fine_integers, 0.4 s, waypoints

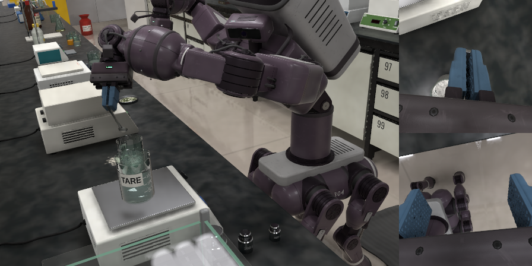R 523 -330 225, 19 0 -98, 0 -100 0, 94. L 852 238 228, 34 57 -75, 87 -50 2, 5. Camera 1030 1216 574, -35 -84 -42, -91 42 -7
52263,-32960,22476,31235,-31,2960,9400,85203,23763,22799,-22942,-13360,-8826,468

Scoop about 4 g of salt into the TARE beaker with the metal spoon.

52204,-32960,22543,31230,-33,2983,9400,83085,23389,23619,-22193,-12408,-10297,0
